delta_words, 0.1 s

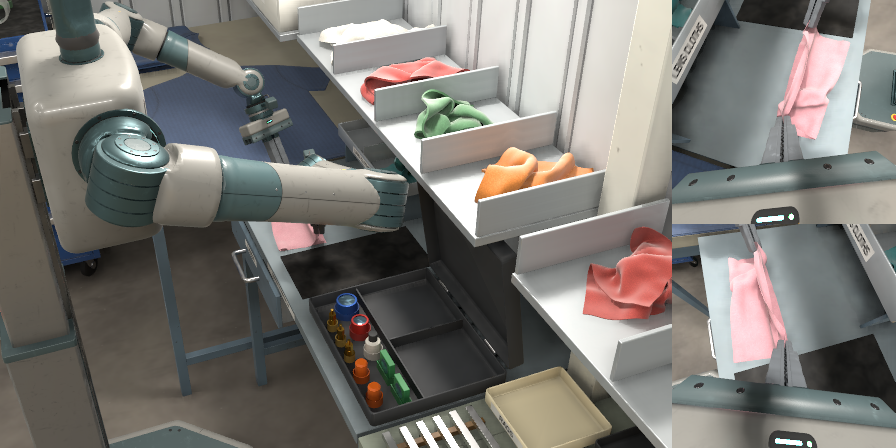R -65 1147 1601, 2 87 49, 100 0 -4, 2. L -151 1147 1821, 34 87 -36, -72 0 -69, 2. Base. Camera 1191, -1 58 82, 100 2 0

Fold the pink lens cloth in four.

R right 7 down 8 away 2 ccw 1 close 2 L right 7 down 8 away 2 cw 1 close 2 B500500500
